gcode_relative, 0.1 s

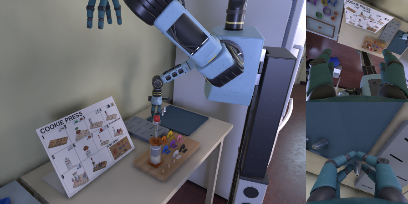R 435 -389 53, 1 -1 -100, -18 98 -1, 0, tips 19 -8 128, 19 5 127, -19 17 130, -19 -16 130. L 449 193 664, 0 0 -100, 0 -100 0, 112, tips 19 66 131, 19 -66 131, -19 -66 131, -19 66 131. Base. Camera 70 902 745, 26 -87 -41, -95 -30 2

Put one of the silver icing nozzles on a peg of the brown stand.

T1 G91 G1 X-13.9 Y18.1 Z6.6 A-0.2 B-0.1 C-2.0 S0.3
